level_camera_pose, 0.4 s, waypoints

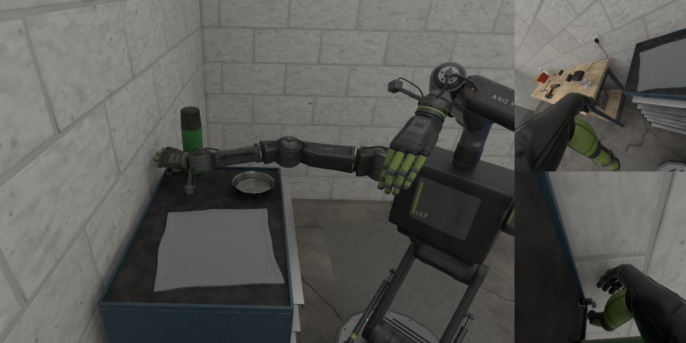R -325 626 1129, -28 61 74, -94 -34 -8, 46, tips 15 16 124, 21 77 126, 4 78 125, -12 78 122, -28 80 110. L 318 376 652, 0 100 0, 72 0 70, 96, tips 15 12 123, 21 -106 124, 4 -106 125, -13 -107 122, -28 -104 102. Camera 673, 1 49 87, 100 -2 0
R419656532472561574406466492046t500500500i500500500m500500500r500500500l500500500 L580594413500600500572500570096t500500500i500500500m500500500r500500500l500500500

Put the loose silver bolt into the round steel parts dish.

R417662537471560574407466491046t500499500
